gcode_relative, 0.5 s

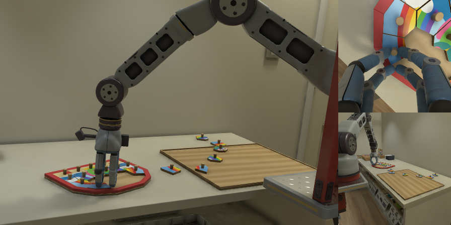R 637 537 32, 0 0 -100, 88 -47 0, 10, tips 18 -13 147, 18 13 147, -18 8 146, -18 -7 146. Camera -451 1001 478, 84 -50 -20, -49 -87 9

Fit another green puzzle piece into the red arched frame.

G91 G1 X32.3 Y-47.4 Z32.0 A0.1 B0.0 C0.7 S28.7
M100 (thumb) 0.0 -7.9 -0.7
M100 (index) 0.0 8.0 -0.5
M100 (middle) 0.0 11.4 0.5
M100 (ring) 0.0 -12.5 0.5
